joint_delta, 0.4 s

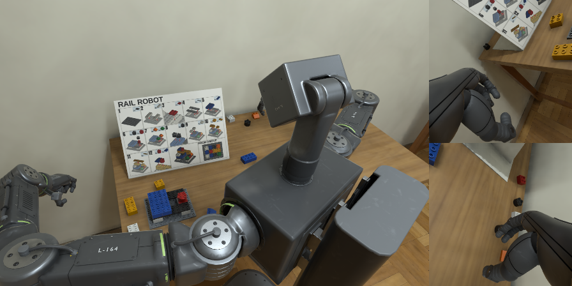R joints 97 86 -97 94 90 -66 -39, 470 -502 123, -5 -39 -92, 73 62 -30, 47, tips 12 10 105, 20 69 106, 5 69 106, -8 34 56, -18 33 50. L joints 96 64 -106 76 124 -53 -51, 573 363 100, 0 0 -100, -64 77 0, 16, tips 14 -20 91, 14 -59 92, 5 -37 63, -8 -34 55, -18 -33 50. Torso joints 636. Base. Camera -109 395 789, 55 -53 -64, -67 -75 4

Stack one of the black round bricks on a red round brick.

R420346516349579648389501t500500500i500500500m500500500r499500499l500501499 L500501500501500500500500t500500501i500501500m500500500r500500500l500500500 B500500500
